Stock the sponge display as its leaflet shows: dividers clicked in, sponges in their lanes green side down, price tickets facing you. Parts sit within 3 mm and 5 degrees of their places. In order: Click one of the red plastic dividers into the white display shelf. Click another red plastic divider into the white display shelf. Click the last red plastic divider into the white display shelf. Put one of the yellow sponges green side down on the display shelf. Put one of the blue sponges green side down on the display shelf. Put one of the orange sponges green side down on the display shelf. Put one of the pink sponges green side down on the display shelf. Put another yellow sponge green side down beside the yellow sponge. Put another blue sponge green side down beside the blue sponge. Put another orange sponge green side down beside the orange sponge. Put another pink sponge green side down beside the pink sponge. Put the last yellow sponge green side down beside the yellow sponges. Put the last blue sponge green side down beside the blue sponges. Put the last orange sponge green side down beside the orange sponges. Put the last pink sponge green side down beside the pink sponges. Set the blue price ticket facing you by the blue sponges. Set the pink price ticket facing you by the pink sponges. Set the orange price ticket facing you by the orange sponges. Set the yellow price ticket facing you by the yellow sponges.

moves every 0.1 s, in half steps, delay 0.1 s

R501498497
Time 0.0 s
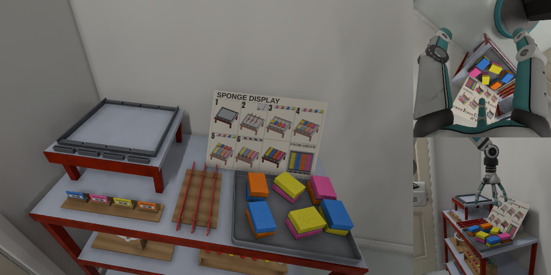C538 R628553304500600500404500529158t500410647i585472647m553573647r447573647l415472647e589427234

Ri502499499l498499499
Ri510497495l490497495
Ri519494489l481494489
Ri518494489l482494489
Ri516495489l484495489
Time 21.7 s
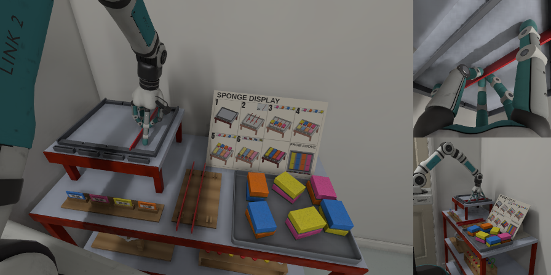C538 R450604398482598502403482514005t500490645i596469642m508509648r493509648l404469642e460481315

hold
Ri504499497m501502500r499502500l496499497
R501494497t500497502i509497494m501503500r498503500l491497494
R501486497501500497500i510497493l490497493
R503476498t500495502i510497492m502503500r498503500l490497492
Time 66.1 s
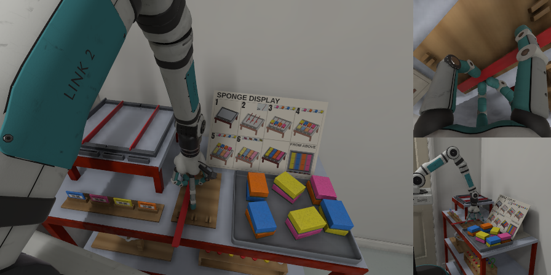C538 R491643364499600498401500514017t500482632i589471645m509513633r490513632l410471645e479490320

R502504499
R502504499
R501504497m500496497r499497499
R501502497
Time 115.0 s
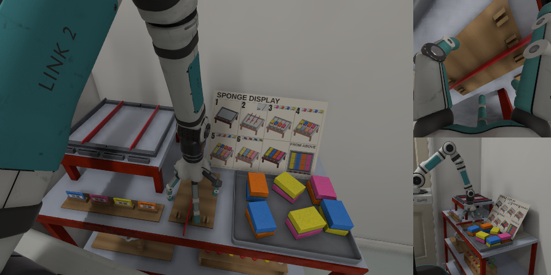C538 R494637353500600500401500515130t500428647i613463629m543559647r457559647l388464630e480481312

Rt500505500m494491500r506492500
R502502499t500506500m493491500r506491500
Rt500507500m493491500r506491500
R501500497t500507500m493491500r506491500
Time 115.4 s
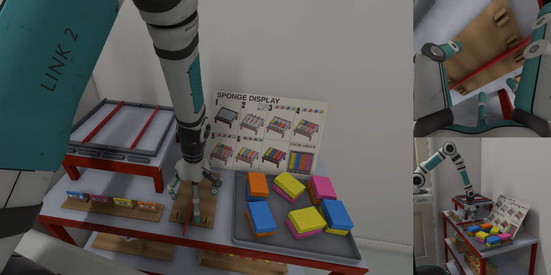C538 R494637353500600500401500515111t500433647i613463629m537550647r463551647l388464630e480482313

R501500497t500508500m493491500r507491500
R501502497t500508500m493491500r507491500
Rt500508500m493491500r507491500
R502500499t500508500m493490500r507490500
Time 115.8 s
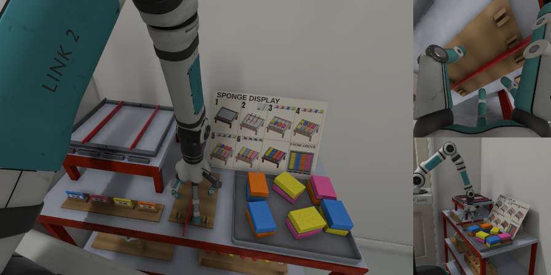C538 R494638353500600500401500515088t500443647i613463629m529539647r470540647l388464630e480482313

R502500499t500509500m493490500r507490500
Rt500510500m493490500r507490500
R501502497t500511500m493490500r507490500
Rt500511499m493490499r507490499
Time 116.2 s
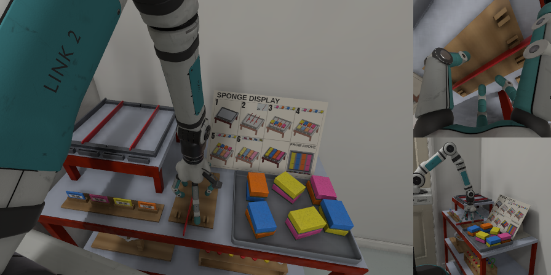C538 R494638353500600500401500515062t500454647i613463629m521528647r478529647l388464630e481483313

Rt500511499m493490499r507490499
R502500499t500511500m493490500r507490500
R502502499t500511500m497496500r506492500
Rt500511500m497496500r503496500
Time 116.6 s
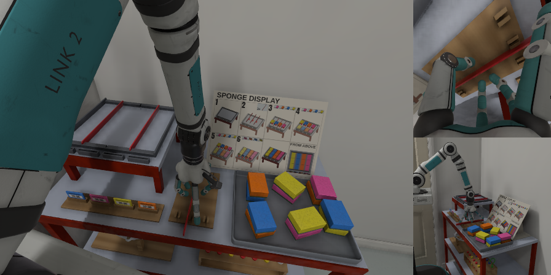C538 R494639353500600500401500515032t500469647i613463629m512517647r487517647l388464630e481483314

R501502497t500511500m498497499r503497499
R501502497t500509500m499499499r501499499
R501504497t500503498i499500501m497496498r504495498l500499500
R501504497t500501500i499500500m499499500r501499500l499499499
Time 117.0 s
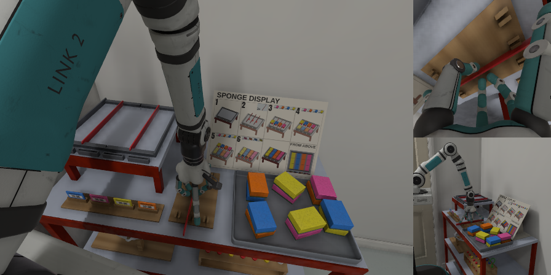C538 R494640353500600500401500515020t500480646i613463629m510514646r490514646l388464630e481484314

R499506498t500503501
R499506498t500504499m499499499r501499499l501500500
R501506497t500510495i499500501m495493496r505493496l503501503
R501506497t500501500i504499496m500501500r499500500l500500499
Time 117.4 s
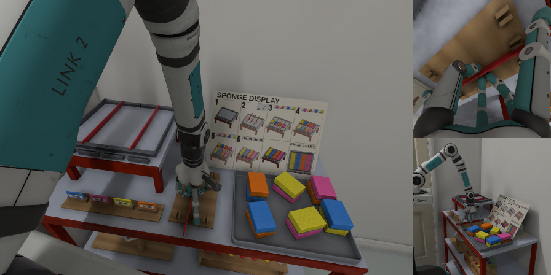C538 R494641353500600500401500515013t500485645i608465633m509512645r492511645l389464630e481485315

R501504497i503499498r498502502
R502502499i504499496
hold
R501500497l498499498
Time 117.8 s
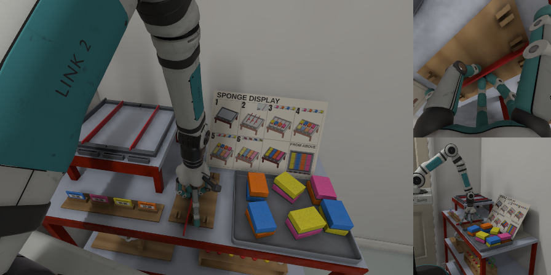C538 R494642353500600500401500515017t500483646i611464631m509514646r490513647l391464633e481485316

Rm501500501r500501500l498499498
Rm501501501r501500500l496499496
Rt500504500m499498501r503497500
Rt500505500m497496500r503496500
Rt500505500r503495500
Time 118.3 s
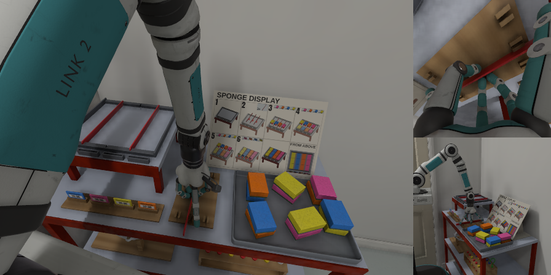C538 R494642353500600500401500515017t500484647i612464629m510514647r491513647l391465633e481486316

Rt500505500m496495500r503495500
Rt500505500m497495500r503495500
Rt500505500m497495500r505494502
Rt500500499m495494501r504496501
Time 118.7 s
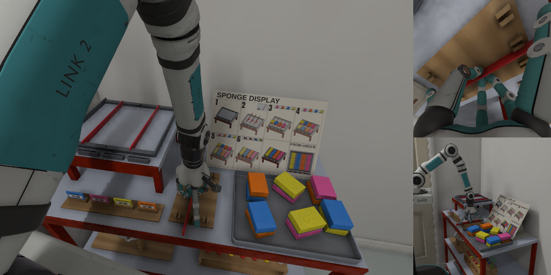C538 R494642353500600500401500515005t500490647i612464629m507510648r493508648l391465633e481486316

Rt500504497m494494499r504496496
Rt500512493i496501503m493493493r506493492l498499498
Rt500517490i494502505m490490488r510488488l501501501
R502500499t500516490i494502505m490489488r511487488l504501504
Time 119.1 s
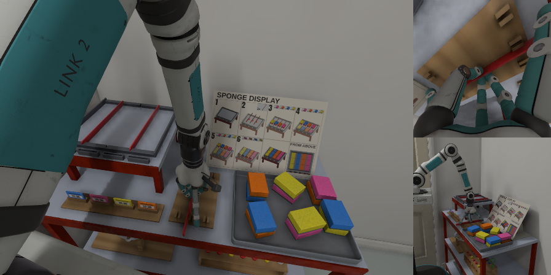C538 R494642353500600500401500515002t500490647i612464630m506506649r494506649l391465633e481485316

Rt500514491i494502505l506502504
Ri494502505r510486489l505502504
Rt500513492i494502504l506502504
Ri494502504l506502504
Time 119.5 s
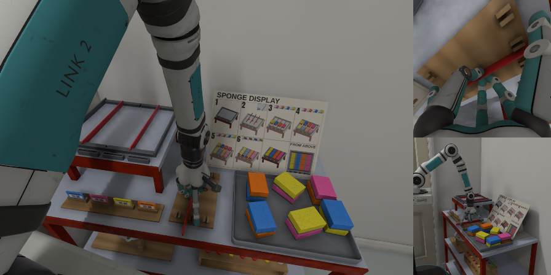C538 R494642353500600500401500515001t500493646i603466637m507507647r495507648l397467638e481486316

R501496497i494502504l504501503
R499492498i493502504l504501502
R499488498i493502504
R499486498i493502504l501500500
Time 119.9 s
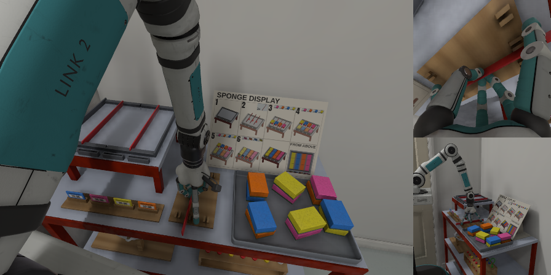C538 R494641353500600500401500515001t500492646i596469641m507507647r495507648l403469642e481485315

R501484497i495502503l502501501
R502484499i496501502l504501502
R502486499
R502490499
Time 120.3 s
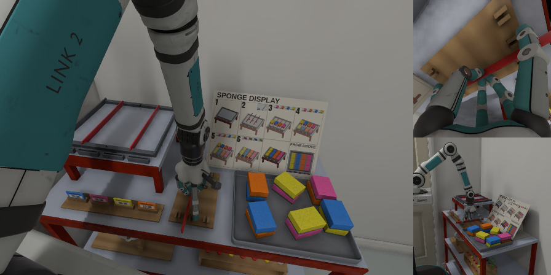C538 R494639353500600500401500515001t500492646i590471645m507507647r495507648l407470643e480483313

R502492499m490489491l503501501
hold
hold
R501498497
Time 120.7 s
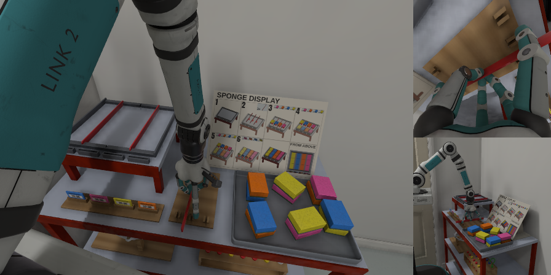C538 R494637353500600500401500515001t500493646i589471645m507507647r495507648l410471645e480482313

R499492498
R500484500
R499474503
R499464503
R499454506
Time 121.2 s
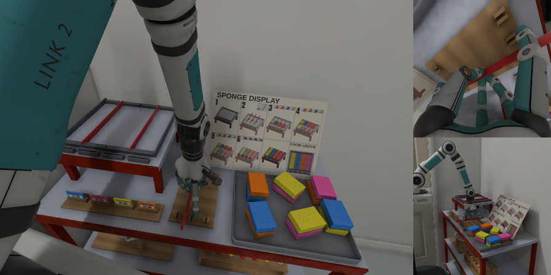C538 R494635354500600500401500515001t500493646i589471645m507507647r495507648l411471645e480480311

R498448508
R498438516499498503500
R496430522
R495428528
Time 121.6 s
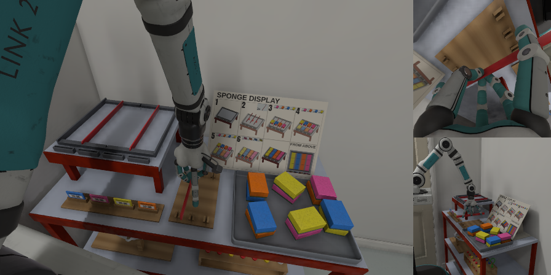C538 R493624356499600500401499515001t500493646i589471645m507507647r495507648l411471645e477474305

R492426532501500502500
R494426533
R491428537
R482434541499498503500
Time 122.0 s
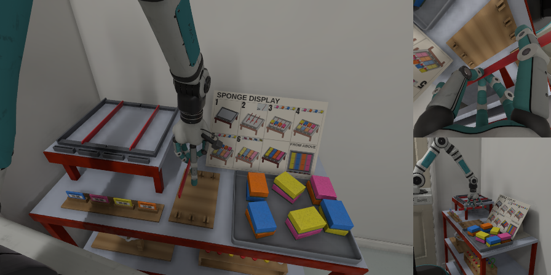C538 R492608363498600501401498514001t500493646i589471645m506507647r495507648l410471645e473468298

R470440542501498504500
R458452541
R448462540501500502500
R438476540501500502500
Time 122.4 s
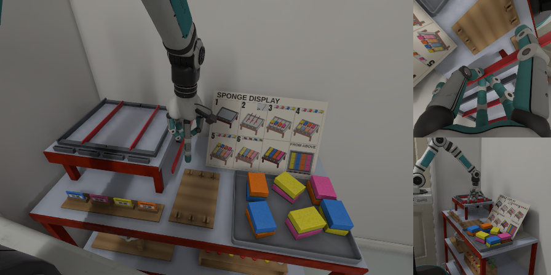C538 R485595372497600501401497513001t500493646i589471645m506507647r495507648l410471645e470466296

R432486539502500503500
R430492535m490490492r511486489
R429496534
R428498532
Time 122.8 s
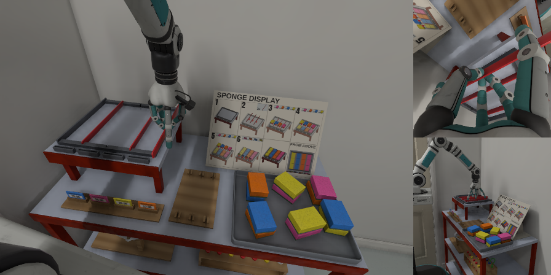C538 R469592382496600501401495513001t500493646i589471645m507507647r495507648l410471645e463468300

R429498534502498503500
R430498535
R431496534
R432496531
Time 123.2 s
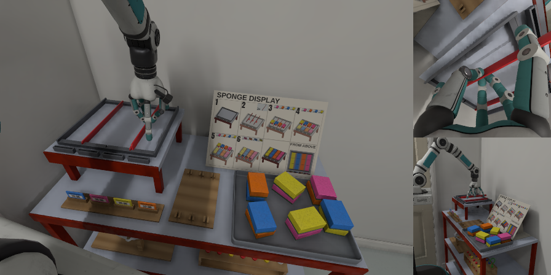C538 R453592390495600502401494513001t500493646i589471645m507507648r495507648l410471645e457472305

R434496530502500503500
R440498529
R447500526
R454506521
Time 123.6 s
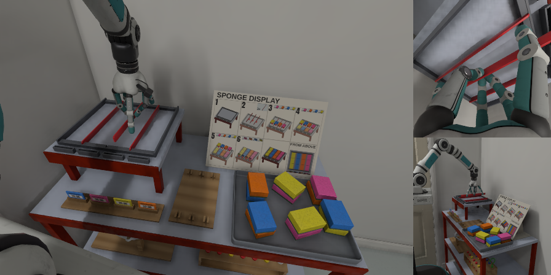C538 R440592396494600503401493513001t500493646i589471645m507507648r495507648l410471645e453475309

R459512518
R473520511501500502500
R487528502
R497526499
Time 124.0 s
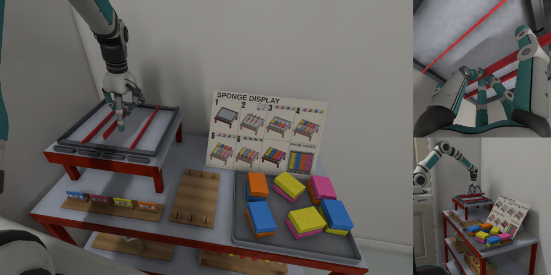C538 R431595401493600502401493513001t500493646i589471645m507507648r495507648l410471645e449479313

R501522497
R502514496t501513492r512485488
R502510496
Rt501514492m490488491
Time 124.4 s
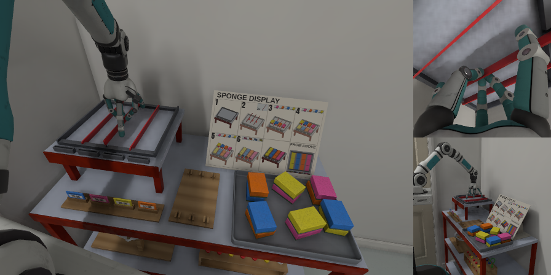C538 R431600401493600503401493513001t500493646i589471645m507507648r495507648l410471645e449481315

hold
hold
hold
Rt501513491m489488490r511485488
hold
